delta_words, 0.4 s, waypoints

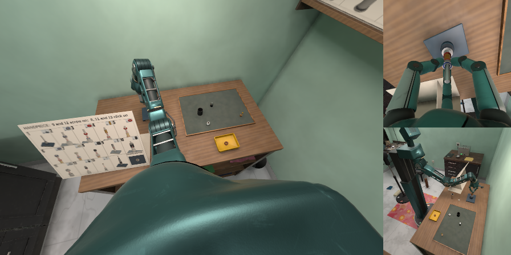R -252 547 514, 0 100 0, 79 0 -62, 16, tips 0 -16 152, 15 9 152, -13 7 152. Base. Camera 1493, 0 86 52, 100 0 0

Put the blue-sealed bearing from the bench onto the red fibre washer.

R right 0 open 2t500498500i501501500m498501500 B500500500
